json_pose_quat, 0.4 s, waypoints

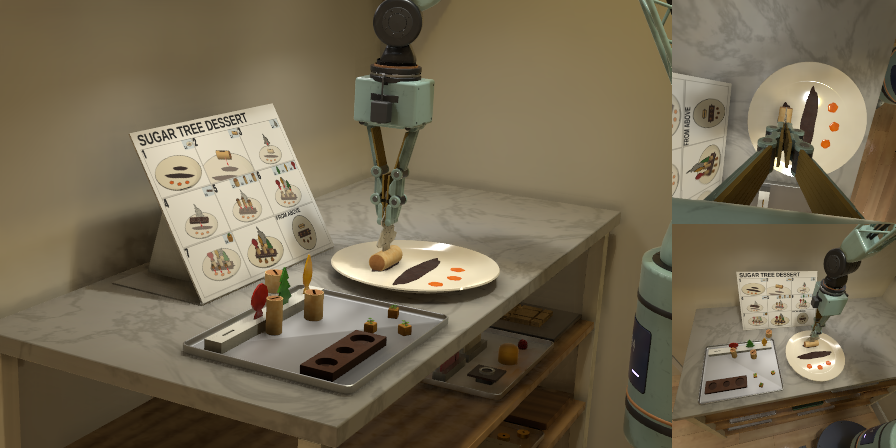R 602 -12 111, 0 1 -100, -91 41 0, 1. Base. Camera 583 1933 608, 6 -96 -26, -100 -7 4
{"arm": {"position": [0.602, -0.012, 0.111], "rotation": [0.004, -0.542, 0.840, 0.002], "gripper": 0.001}, "base": [0.000, 0.000, 0.000]}

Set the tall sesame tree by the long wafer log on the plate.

{"arm": {"position": [0.603, -0.012, 0.108], "rotation": [0.005, -0.542, 0.840, 0.001], "gripper": 0.000}}
